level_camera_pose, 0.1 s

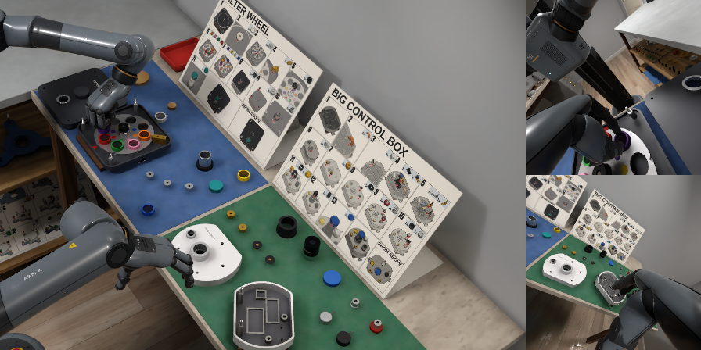R -116 1106 810, 0 100 0, 94 0 35, 96, tips 17 -13 122, 29 106 123, 6 107 125, -18 107 121. L -307 1263 1397, 0 100 0, 72 0 69, 2, tips 17 -32 124, 25 -59 124, 6 -44 75, -13 -40 67. Base. Camera 2180, 6 71 70, 100 -8 0
R471777452500600500594500535096t500500500i500500500m500500500r500500500 L423816599500600500572500569002t500500500i500500500m500500500r500500500 B500500500

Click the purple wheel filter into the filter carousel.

R471777453500600500594500535096 L423816600500600500572500569003i500499501r500500499
